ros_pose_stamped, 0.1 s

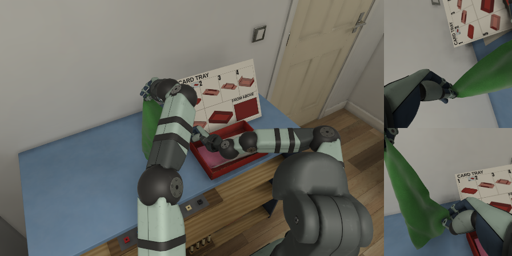R 613 -91 191, 48 73 -49, 86 -50 10, 0, tips 12 40 101, 17 47 105, 3 44 104, -11 41 102. L 682 6 375, 51 49 -71, -76 65 -10, 0, tips 13 -37 105, 19 -45 106, 4 -41 106, -11 -39 102. Base. Camera 15 195 911, 62 -33 -71, -47 -88 0
right_pose: {position: {x: 0.6133, y: -0.0912, z: 0.1910}, orientation: {x: -0.734, y: -0.453, z: -0.458, w: 0.215}}
right_gripper: {position: 0.0000}
right_thumb: {thumb_x: 0.0116, thumb_y: 0.0397, thumb_z: 0.1012}
right_index: {index_x: 0.0168, index_y: 0.0472, index_z: 0.1052}
right_middle: {middle_x: 0.0030, middle_y: 0.0437, middle_z: 0.1037}
right_ring: {ring_x: -0.0105, ring_y: 0.0412, ring_z: 0.1024}
left_pose: {position: {x: 0.6820, y: 0.0062, z: 0.3754}, orientation: {x: -0.404, y: 0.831, z: 0.119, w: 0.364}}
left_gripper: {position: 0.0000}
left_thumb: {thumb_x: 0.0127, thumb_y: -0.0367, thumb_z: 0.1054}
left_index: {index_x: 0.0187, index_y: -0.0453, index_z: 0.1064}
left_middle: {middle_x: 0.0042, middle_y: -0.0413, middle_z: 0.1063}
left_ring: {ring_x: -0.0106, ring_y: -0.0386, ring_z: 0.1025}
base: {forward: 0.0000, left: 0.0000, turn_left: 0.000}

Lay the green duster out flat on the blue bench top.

right_pose: {position: {x: 0.6146, y: -0.0940, z: 0.1971}, orientation: {x: -0.739, y: -0.487, z: -0.422, w: 0.197}}
right_thumb: {thumb_x: 0.0145, thumb_y: 0.0499, thumb_z: 0.0966}
right_index: {index_x: 0.0165, index_y: 0.0356, index_z: 0.1002}
right_middle: {middle_x: 0.0033, middle_y: 0.0409, middle_z: 0.1023}
right_ring: {ring_x: -0.0105, ring_y: 0.0411, ring_z: 0.1024}
left_pose: {position: {x: 0.6859, y: 0.0209, z: 0.3684}, orientation: {x: -0.432, y: 0.830, z: 0.109, w: 0.336}}
left_thumb: {thumb_x: 0.0147, thumb_y: -0.0605, thumb_z: 0.0952}
left_index: {index_x: 0.0160, index_y: -0.0281, index_z: 0.0998}
left_middle: {middle_x: 0.0040, middle_y: -0.0340, middle_z: 0.1024}
left_ring: {ring_x: -0.0106, ring_y: -0.0385, ring_z: 0.1025}
